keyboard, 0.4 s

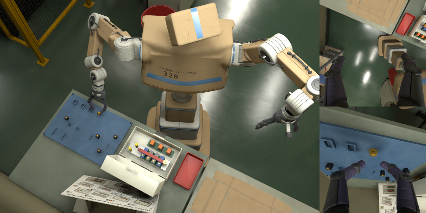R -378 1661 773, -14 89 -44, 95 0 -31, 34, tips 0 -25 146, 0 25 147. L 447 1201 472, 0 100 0, -100 0 8, 126, tips 0 75 146, 0 -74 147. Base. Camera 1718, -1 90 43, 100 1 0

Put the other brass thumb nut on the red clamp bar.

R> d1 f17 i9 l3
